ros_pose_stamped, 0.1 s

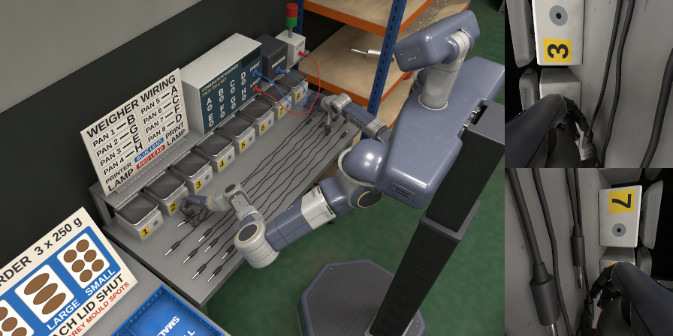R 563 -427 2, 23 -67 -70, 95 32 0, 9, tips 17 30 106, 18 65 108, 6 43 74, -10 40 66, -22 39 60. L 588 360 0, 21 67 -71, -95 30 0, 7, tips 17 -31 105, 18 -62 106, 6 -44 73, -10 -40 65, -21 -39 59. Base. Camera -145 917 1236, 42 -53 -74, -79 -62 -1
right_pose: {position: {x: 0.5630, y: -0.4267, z: 0.0017}, orientation: {x: 0.540, y: 0.748, z: -0.224, w: 0.314}}
right_gripper: {position: 0.0093}
right_thumb: {thumb_x: 0.0172, thumb_y: 0.0297, thumb_z: 0.1061}
right_index: {index_x: 0.0176, index_y: 0.0646, index_z: 0.1078}
right_middle: {middle_x: 0.0063, middle_y: 0.0433, middle_z: 0.0744}
right_ring: {ring_x: -0.0100, ring_y: 0.0399, ring_z: 0.0664}
right_little: {little_x: -0.0216, little_y: 0.0390, little_z: 0.0600}
left_pose: {position: {x: 0.5883, y: 0.3603, z: 0.0005}, orientation: {x: -0.545, y: 0.747, z: 0.225, w: 0.308}}
left_gripper: {position: 0.0074}
left_thumb: {thumb_x: 0.0167, thumb_y: -0.0307, thumb_z: 0.1053}
left_index: {index_x: 0.0181, index_y: -0.0625, index_z: 0.1060}
left_middle: {middle_x: 0.0063, middle_y: -0.0437, middle_z: 0.0731}
left_ring: {ring_x: -0.0097, ring_y: -0.0402, ring_z: 0.0654}
left_little: {little_x: -0.0214, little_y: -0.0391, little_z: 0.0590}
base: {forward: 0.0000, left: 0.0000, turn_left: 0.000}

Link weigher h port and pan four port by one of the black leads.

right_pose: {position: {x: 0.5628, y: -0.4272, z: -0.0010}, orientation: {x: 0.539, y: 0.749, z: -0.225, w: 0.312}}
right_gripper: {position: 0.0047}
right_thumb: {thumb_x: 0.0172, thumb_y: 0.0332, thumb_z: 0.1061}
right_index: {index_x: 0.0176, index_y: 0.0601, index_z: 0.1077}
right_middle: {middle_x: 0.0064, middle_y: 0.0435, middle_z: 0.0744}
right_ring: {ring_x: -0.0103, ring_y: 0.0399, ring_z: 0.0661}
right_little: {little_x: -0.0215, little_y: 0.0389, little_z: 0.0597}
left_pose: {position: {x: 0.5882, y: 0.3602, z: -0.0025}, orientation: {x: -0.545, y: 0.747, z: 0.226, w: 0.307}}
left_gripper: {position: 0.0055}
left_thumb: {thumb_x: 0.0177, thumb_y: -0.0328, thumb_z: 0.1068}
left_index: {index_x: 0.0181, index_y: -0.0604, index_z: 0.1085}
left_middle: {middle_x: 0.0062, middle_y: -0.0439, middle_z: 0.0737}
left_ring: {ring_x: -0.0098, ring_y: -0.0402, ring_z: 0.0658}
left_little: {little_x: -0.0213, little_y: -0.0392, little_z: 0.0594}
base: {forward: 0.0002, left: 0.0000, turn_left: 0.000}
